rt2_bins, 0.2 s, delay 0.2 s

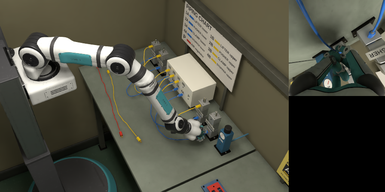R 672 -404 48, 70 -5 -71, 71 -4 70, 24, tips 0 32 89, 9 -6 147, -3 -11 124, 8 -14 107, -8 -6 147. Base. Camera -77 -1137 1398, 34 60 -73, 87 -49 0

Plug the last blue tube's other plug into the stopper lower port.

0 131 128 129 128 128 128 206 128 128 128 126 133 126 128 128 128 128 128 128 129 133 126 128 128 128
